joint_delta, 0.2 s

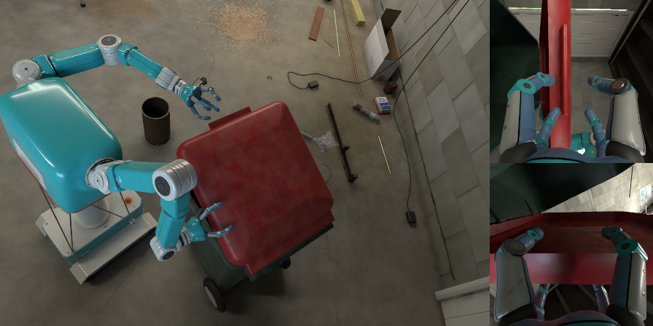R joints 162 72 99 135 106 107 -11, 259 -592 944, 98 -20 -1, 8 36 93, 105, tips 0 -60 123, 63 0 122, 0 59 123, -59 0 123. L joints 103 13 -63 76 -123 10 78, 477 -286 1060, 20 -98 2, 70 15 70, 61, tips 0 40 123, 41 0 123, 0 -35 122, -40 0 123. Torso joints 250. Camera -135 -841 2111, 45 26 -86, 71 -68 17

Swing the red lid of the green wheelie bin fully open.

R511472472471488502617499t500501501i494500501m500500500r500500500 L458549531585449587557506t500500500i500500500m500494501r500500500 T502
